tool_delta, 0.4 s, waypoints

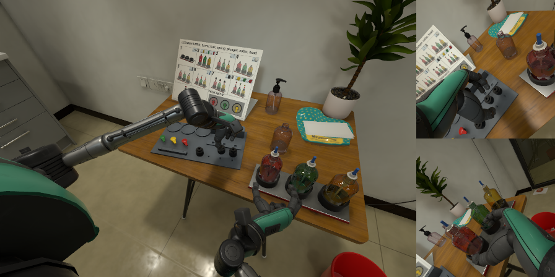R 154 465 260, 17 25 95, 98 0 -18, 76, tips 15 1 124, 24 92 125, 6 92 126, -10 40 66, -22 39 60. L 32 430 410, 2 100 0, -60 1 -80, 41, tips 15 -19 125, 24 -75 125, 6 -74 125, -10 -40 66, -22 -39 60. Base. Head 27 39. Camera 1303, -4 71 71, 100 5 0

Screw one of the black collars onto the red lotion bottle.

R500500500500500500499t500500500i500500500m500500500r500501500l500500500 L395521559499498458499t500501500i499500500m500499500r500500500l500500499 B500500500
